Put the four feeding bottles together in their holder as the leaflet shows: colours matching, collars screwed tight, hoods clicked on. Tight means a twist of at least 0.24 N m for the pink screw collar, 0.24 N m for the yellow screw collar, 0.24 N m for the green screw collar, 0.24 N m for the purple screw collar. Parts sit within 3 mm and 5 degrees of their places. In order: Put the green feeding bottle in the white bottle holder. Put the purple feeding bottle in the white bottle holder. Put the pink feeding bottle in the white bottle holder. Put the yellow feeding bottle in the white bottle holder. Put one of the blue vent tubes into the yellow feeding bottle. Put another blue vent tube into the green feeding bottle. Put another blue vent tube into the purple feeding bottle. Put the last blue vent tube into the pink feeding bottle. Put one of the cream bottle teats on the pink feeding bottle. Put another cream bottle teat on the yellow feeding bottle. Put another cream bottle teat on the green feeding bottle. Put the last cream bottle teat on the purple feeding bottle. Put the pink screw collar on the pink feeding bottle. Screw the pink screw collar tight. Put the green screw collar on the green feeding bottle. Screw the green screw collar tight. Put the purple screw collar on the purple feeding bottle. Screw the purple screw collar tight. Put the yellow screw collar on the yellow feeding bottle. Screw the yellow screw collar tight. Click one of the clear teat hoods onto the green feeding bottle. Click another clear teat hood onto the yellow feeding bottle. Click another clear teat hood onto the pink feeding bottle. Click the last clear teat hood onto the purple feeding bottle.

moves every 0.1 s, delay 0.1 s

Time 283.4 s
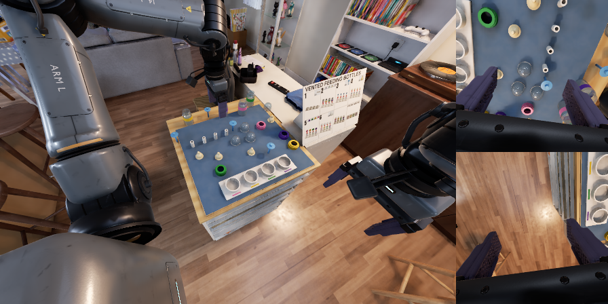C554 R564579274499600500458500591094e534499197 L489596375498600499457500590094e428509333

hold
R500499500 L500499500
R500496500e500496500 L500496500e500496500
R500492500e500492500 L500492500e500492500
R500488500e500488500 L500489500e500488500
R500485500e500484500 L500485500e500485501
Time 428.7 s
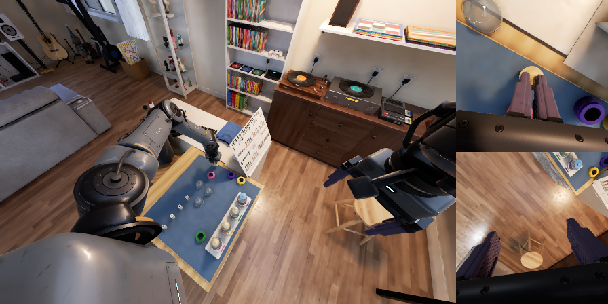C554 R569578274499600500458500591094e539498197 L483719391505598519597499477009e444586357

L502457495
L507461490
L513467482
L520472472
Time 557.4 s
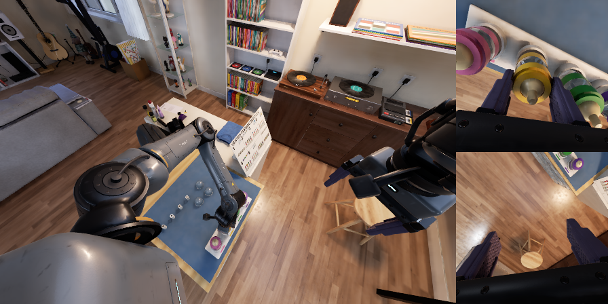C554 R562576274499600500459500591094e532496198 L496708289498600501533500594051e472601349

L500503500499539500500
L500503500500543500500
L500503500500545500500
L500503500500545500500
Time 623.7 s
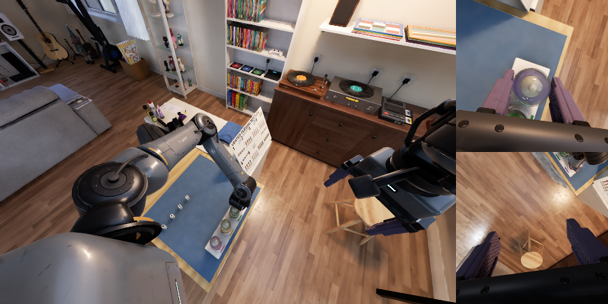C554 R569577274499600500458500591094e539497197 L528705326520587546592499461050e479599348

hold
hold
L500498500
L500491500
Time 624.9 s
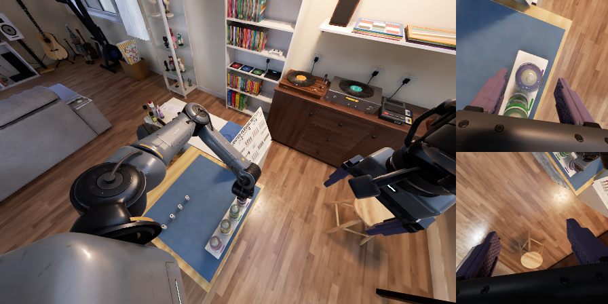C554 R569577274499600500458500591094e539497197 L527691325513594530592500461067e473590353

L498482497487500506500
L499484497488500505500
L499487497490500505500
L499489499493500504500
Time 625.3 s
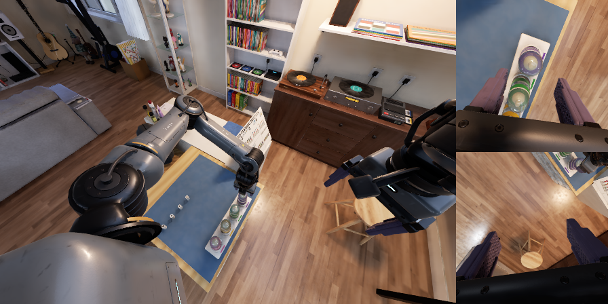C554 R569577274499600500458500591094e539497197 L527684324505599511592500461067e468585355

L500490499495500502500
L499492499497500501500
L500493500498500501500
L500496500
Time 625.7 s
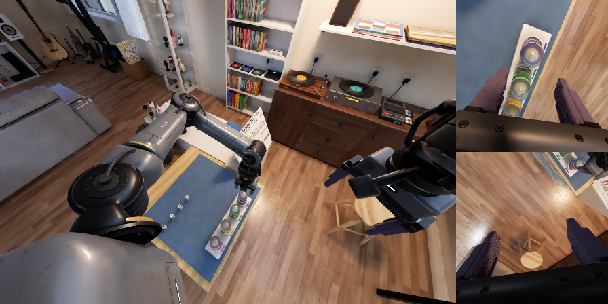C554 R569577274499600500458500591094e539497197 L526679323501600502592500461067e466583356

hold
hold
hold
hold
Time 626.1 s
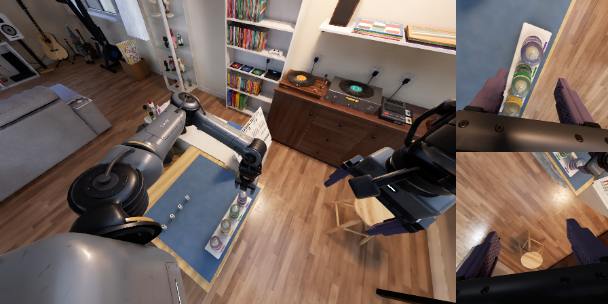C554 R569577274499600500458500591094e539497197 L526678323500600502592500461067e466582356

hold
hold
hold
hold
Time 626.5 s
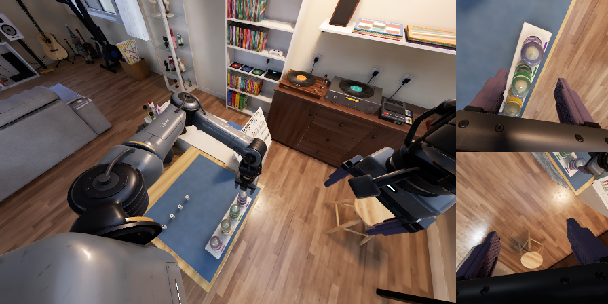C554 R569577274499600500458500591094e539497197 L526678323500600502592500461067e466583356

hold
hold
hold
hold
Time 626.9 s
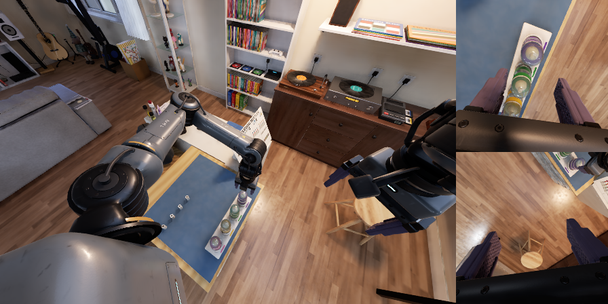C554 R569577274499600500458500591094e539497197 L526678323500600502592500461067e466583356

done
